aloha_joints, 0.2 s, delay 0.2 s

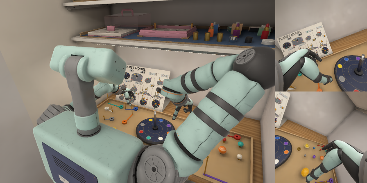R joints 149 63 -126 136 -117 73 -75, 400 -155 273, 6 12 -99, 88 -47 0, 60, tips 13 -10 103, 13 87 104, 5 37 62. L joints 39 50 -17 123 80 -104 102, 491 187 192, 8 -43 -90, -98 -20 0, 36, tips 13 -6 104, 12 -72 105, 5 -36 62. Torso joints 297. Base. Camera -220 -345 737, 72 50 -48, 54 -84 -6
[0.678, 0.871, -0.290, 2.141, 1.403, -1.811, 1.786, 0.45, 0.013, -0.006, 0.104, 0.012, -0.072, 0.105, 0.005, -0.036, 0.062, 2.596, 1.102, -2.206, 2.366, -2.045, 1.283, -1.313, 0.74, 0.013, -0.010, 0.103, 0.013, 0.087, 0.104, 0.005, 0.037, 0.062, 0.297, 0.000, 0.000, 0.000]

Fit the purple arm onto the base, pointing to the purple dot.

[0.679, 0.871, -0.290, 2.141, 1.403, -1.811, 1.786, 0.44, 0.013, -0.006, 0.104, 0.012, -0.072, 0.105, 0.005, -0.036, 0.062, 2.515, 1.116, -2.194, 2.356, -2.130, 1.362, -1.219, 0.52, 0.013, 0.003, 0.104, 0.013, 0.074, 0.105, 0.005, 0.037, 0.062, 0.297, 0.000, 0.000, 0.000]
